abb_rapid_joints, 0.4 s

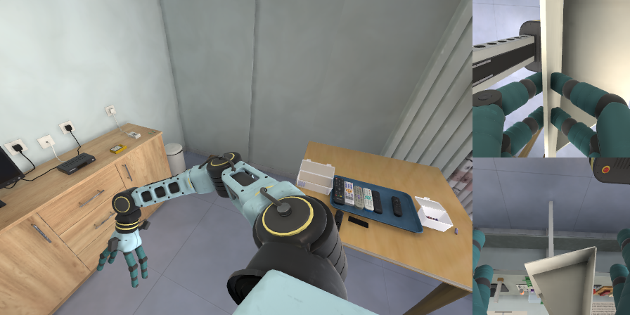R joints 63 46 -85 74 107 -62 -169, 515 -193 1032, -4 50 -87, -100 -8 0, 112, tips 19 -66 131, 19 66 131, -19 66 131, -19 -66 131. L joints 109 39 -124 89 -59 85 43, 442 209 1171, -37 -2 -93, 93 5 -37, 0, tips 19 4 130, 19 -8 131, -19 -8 131, -19 5 130. Torso joints 932. Base. Head -66 36. Camera 91 -80 1649, 33 -74 -58, -91 -41 0
T_ROB_R: MoveAbsJ [63.3,46.5,-84.8,73.6,107.3,-62.0,-168.8], vmax, fine, tool0;
T_ROB_R: g_MoveTo 111.7;
T_ROB_R: Set_thumb [18.6,-65.9,131.2];
T_ROB_R: Set_index [18.6,65.7,131.2];
T_ROB_R: Set_middle [-18.6,65.7,131.2];
T_ROB_R: Set_ring [-18.6,-65.7,131.2];
T_ROB_L: MoveAbsJ [108.7,39.2,-123.6,89.3,-58.8,84.5,42.6], vmax, fine, tool0;
T_ROB_L: g_MoveTo 0.0;
T_ROB_L: Set_thumb [18.6,4.3,129.9];
T_ROB_L: Set_index [18.6,-8.2,130.5];
T_ROB_L: Set_middle [-18.6,-7.7,130.8];
T_ROB_L: Set_ring [-18.6,4.7,129.6];
Set_torso [931.9];
Set_base [0.0,0.0,0.0];
Set_head [-65.8,35.5];

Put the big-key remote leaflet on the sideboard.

T_ROB_R: MoveAbsJ [63.2,46.6,-84.8,73.7,107.3,-61.9,-168.8], vmax, fine, tool0;
T_ROB_L: MoveAbsJ [108.8,39.2,-123.6,89.4,-58.8,84.6,42.6], vmax, fine, tool0;
T_ROB_L: Set_thumb [18.6,-12.9,120.6];
T_ROB_L: Set_index [18.6,21.6,110.6];
T_ROB_L: Set_middle [-18.6,23.2,108.9];
T_ROB_L: Set_ring [-18.6,-19.4,114.6];
Set_base [94.7,-17.4,-1.2];
